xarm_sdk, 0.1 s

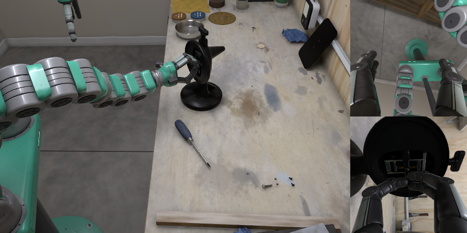R 787 78 181, 97 22 0, 0 1 100, 0, tips 0 -10 129, 12 6 130, -12 6 130. L 401 173 357, 0 0 -100, -8 -100 0, 126, tips 0 75 145, 12 -74 147, -12 -74 147. Camera 494 -829 845, 16 70 -69, 97 -25 -4
right.set_servo_cartesian([787.2, 78.3, 181.4, 90.1, 0.6, 102.9])
right.set_gripper_position(0)
right.move_thumb(0.0, -9.5, 129.2)
right.move_index(11.5, 5.9, 130.2)
right.move_middle(-11.5, 5.9, 130.3)
left.set_servo_cartesian([400.5, 173.1, 357.4, 180.0, 0.0, -4.3])
left.set_gripper_position(850)
left.move_thumb(0.0, 75.2, 145.4)
left.move_index(11.5, -74.1, 146.5)
left.move_middle(-11.5, -74.1, 146.5)

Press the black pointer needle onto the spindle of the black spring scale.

right.set_servo_cartesian([789.2, 78.6, 181.0, 90.1, 0.7, 102.9])
right.move_thumb(0.0, -7.3, 127.9)
right.move_index(11.5, 1.9, 127.6)
right.move_middle(-11.5, 4.8, 129.0)
